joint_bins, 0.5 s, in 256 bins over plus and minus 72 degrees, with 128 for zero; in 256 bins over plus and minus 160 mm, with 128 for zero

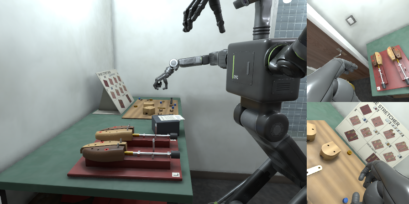R joints 90 109 -97 86 112 -48 -33, 311 -655 116, 2 1 -100, 100 2 2, 17, tips 17 24 106, 17 69 108, 6 43 75, -10 40 66, -21 39 60. L joints 135 55 -80 116 98 -105 67, 356 223 445, 0 0 -100, -100 -10 0, 96, tips 15 12 123, 21 -106 124, 4 -106 125, -13 -107 122, -28 -104 102. Torso joints 294. Base. Camera 608 820 361, -16 -96 -22, -99 16 0

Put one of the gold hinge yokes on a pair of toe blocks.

131 123 112 96 146 131 110 46 128 128 128 128 128 128 128 128 128 128 128 128 128 128 128 128 128 128 128 128 128 128 255 128 128 128 128 128 128 128 128 128 128 128 128 128 128 128 128 128 128 128
